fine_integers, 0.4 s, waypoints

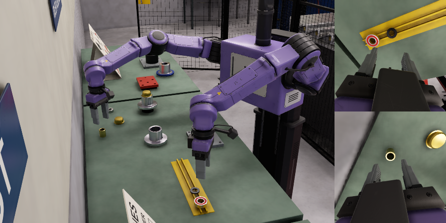R 653 -339 89, 0 0 -100, -94 -35 0, 50. L 586 228 107, -1 0 -100, -82 -58 1, 58. Base. Camera 1215 911 766, -53 -73 -44, -80 60 -4
65310,-33935,8893,-25820,17869,96,5000,58575,22771,10698,27882,-14403,-109,5775,0,0,0

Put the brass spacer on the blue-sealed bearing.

65649,-34277,7805,-25818,17866,84,5000,62497,26492,8210,27951,-14414,-9,5775,1,0,-1
